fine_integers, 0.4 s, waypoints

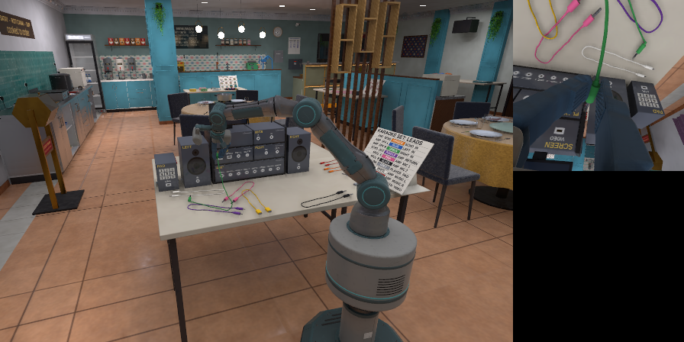R 463 586 1043, 45 6 -89, 1 100 7, 11. Base. Camera -973 705 1511, 91 -20 -36, -22 -98 -1
46266,58648,104280,385,26771,940,1123,0,0,0

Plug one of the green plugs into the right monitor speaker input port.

46969,56704,111255,-142,25729,312,0,0,0,0
